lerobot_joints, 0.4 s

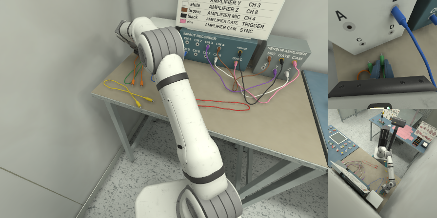R joints -16 44 66 -41 61 85, 787 71 16, 39 -49 -78, -78 -62 0, 11. Torso joints 307. Base. Head -10 49. Camera 0 136 475, 64 -11 -76, -17 -98 0
{"j1.pos": -15.6, "j2.pos": 43.8, "j3.pos": 65.9, "j4.pos": -41.1, "j5.pos": 60.7, "j6.pos": 85.1, "grip.pos": 10, "t1.pos": 307.1, "forward.pos": 0.0, "left.pos": 0.0, "turn_left.pos": 0.0, "pan.pos": -10.0, "tilt.pos": 49.2}

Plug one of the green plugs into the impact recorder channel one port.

{"j1.pos": -15.9, "j2.pos": 43.0, "j3.pos": 65.1, "j4.pos": -40.5, "j5.pos": 62.1, "j6.pos": 84.1, "grip.pos": 0, "t1.pos": 307.3, "forward.pos": -0.2, "left.pos": 0.0, "turn_left.pos": 0.0, "pan.pos": -10.0, "tilt.pos": 49.2}
